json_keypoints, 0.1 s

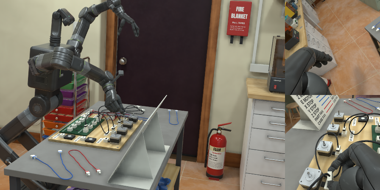R 556 -309 923, 66 0 -75, -3 -100 -4, 4, tips 7 34 124, 17 61 126, 7 45 63, -10 43 56, -22 42 51. L 405 267 1261, 0 0 -100, -100 0 0, 96, tips 15 12 123, 21 -106 124, 4 -106 125, -13 -107 122, -28 -104 102. Base. Camera 1040 -2108 1498, -21 95 -25, 97 22 5
{"right": {"points": [477.1, -309.6, 1012.9, 556.8, -297.2, 923.3, 556.0, -321.2, 922.4], "thumb": [6.6, 34.2, 124.0], "index": [16.6, 61.3, 126.1], "middle": [6.8, 45.2, 62.5], "ring": [-9.9, 43.2, 55.9], "little": [-21.9, 42.1, 50.8]}, "left": {"points": [405.2, 267.3, 1381.4, 347.3, 267.0, 1261.3, 463.3, 267.1, 1261.4], "thumb": [15.0, 12.0, 123.1], "index": [21.1, -105.7, 124.2], "middle": [4.0, -106.2, 125.3], "ring": [-12.5, -106.9, 121.5], "little": [-28.1, -104.4, 102.2]}, "base": [0.0, 0.0, 0.000]}

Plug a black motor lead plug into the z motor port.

{"right": {"points": [478.3, -303.3, 1011.5, 559.5, -295.8, 922.8, 557.0, -315.6, 921.2], "thumb": [11.5, 48.6, 120.1], "index": [17.9, 48.3, 121.9], "middle": [6.7, 44.9, 62.8], "ring": [-10.0, 43.5, 55.8], "little": [-21.4, 41.7, 51.1]}, "left": {"points": [405.2, 267.4, 1381.4, 347.2, 267.0, 1261.4, 463.2, 267.1, 1261.4]}, "base": [0.1, 0.2, -0.001]}
